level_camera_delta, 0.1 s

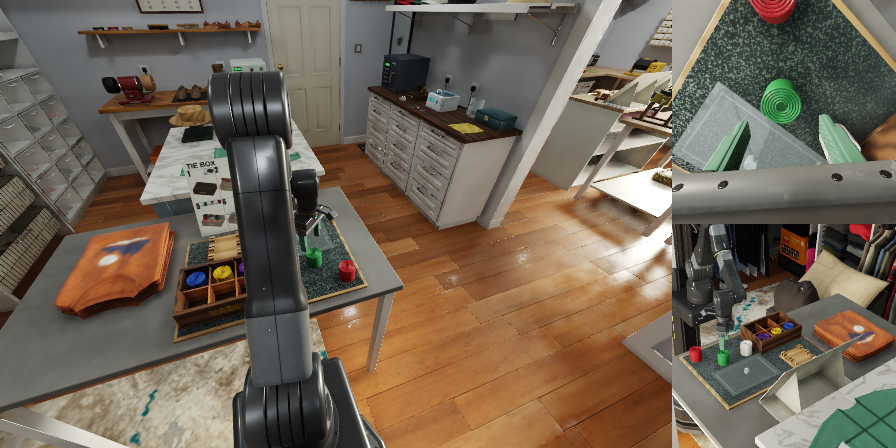R -85 601 624, 0 100 0, -44 0 -90, 73. Base. Camera 728, 0 65 76, 100 0 0

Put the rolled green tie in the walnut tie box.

R505512502500500500500 B500500500
